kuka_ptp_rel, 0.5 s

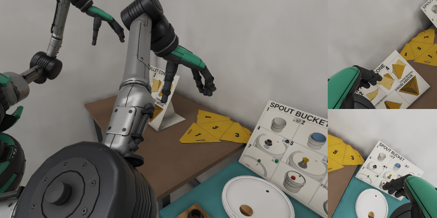R joints 110 33 -70 93 -110 97 -125, 549 -97 1188, 0 0 -100, 100 0 0, 96, tips 15 -12 123, 21 106 124, 4 106 125, -13 107 122, -28 104 102. L joints 96 60 -30 94 72 -115 20, 462 370 1275, 0 1 -100, -100 0 0, 96, tips 15 12 123, 21 -106 124, 4 -106 125, -13 -107 122, -28 -104 102. Torso joints 247. Base. Camera 304 -499 1392, 37 81 -46, 90 -43 -4

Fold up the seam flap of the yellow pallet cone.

R: PTP_REL {A1 -0.21, A2 0.99, A3 0.28, A4 0.65, A5 0.22, A6 -0.17, A7 -0.21}
L: PTP_REL {A1 0.62, A2 -0.72, A3 -0.33, A4 0.39, A5 -0.27, A6 -0.57, A7 0.73}
SET_base({forward 29.4, left 99.3, turn_left -11.99})
